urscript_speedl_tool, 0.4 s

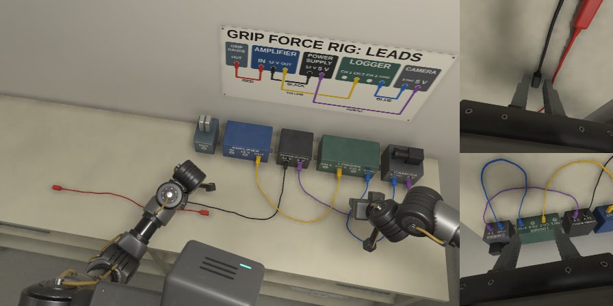R 366 1025 394, 4 85 53, -100 0 7, 55. L -184 1213 482, -31 95 5, -18 0 -98, 24. Base. Camera 1235, 0 88 47, 100 1 0

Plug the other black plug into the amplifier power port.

speedl(in_tool([0.000, 0.000, 0.000, 0.00, 0.00, 0.00]), a=5) # right
rq_move(128) # right
speedl(in_tool([0.001, 0.000, 0.013, -0.01, 0.00, -0.01]), a=5) # left
rq_move(200) # left
set_base([0.000, 0.000, 0.000])
